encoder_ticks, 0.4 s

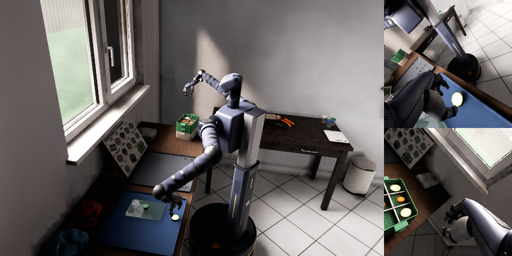R joints 88 32 -56 42 89 -84 -44, 706 -284 290, 0 0 -100, 61 79 0, 14, tips 15 32 125, 21 61 125, 4 61 126, -12 62 122, -28 63 109. L joints 82 138 -116 79 124 -93 -151, -61 606 63, 1 -1 -100, -15 99 -1, 29, tips 15 -16 124, 15 -77 125, 6 -43 74, -10 -40 66, -21 -39 59. Torso joints 680. Base. Camera -829 1375 1119, 59 -67 -45, -73 -68 5
3055,2409,1415,2528,3065,1091,1553,14,15,32,125,21,61,125,4,61,126,-12,62,122,-28,63,109,2980,3622,729,2945,3456,990,331,29,15,-16,124,15,-77,125,6,-43,74,-10,-40,66,-21,-39,59,680,0,0,2048

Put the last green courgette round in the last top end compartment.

3055,2409,1415,2527,3065,1091,1552,13,15,33,124,21,61,125,4,61,126,-12,61,122,-28,63,109,2981,3619,725,2941,3450,991,326,29,15,-16,124,16,-78,125,6,-43,73,-10,-41,65,-21,-39,59,680,0,0,2048
